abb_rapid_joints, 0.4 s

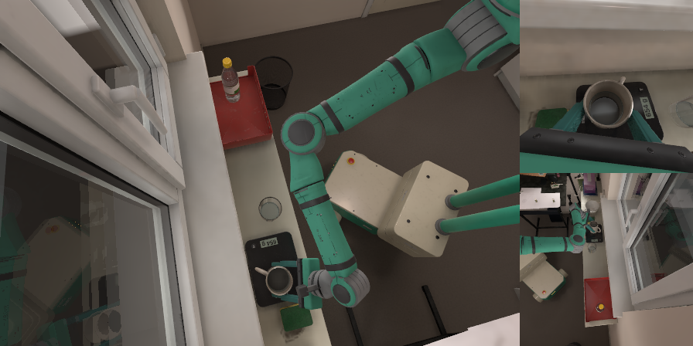R joints -50 69 -100 90 34 -95 -67, 150 677 783, 51 32 -80, 52 -85 0, 79. Camera 224 646 1686, 17 -26 -95, -85 -53 -1
MoveAbsJ [-49.8,68.9,-99.9,89.9,34.2,-95.2,-67.1], vmax, fine, tool0;
g_MoveTo 79.5;

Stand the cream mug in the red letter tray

MoveAbsJ [-49.7,69.2,-99.5,90.3,34.5,-95.7,-67.2], vmax, fine, tool0;
g_MoveTo 69.3;
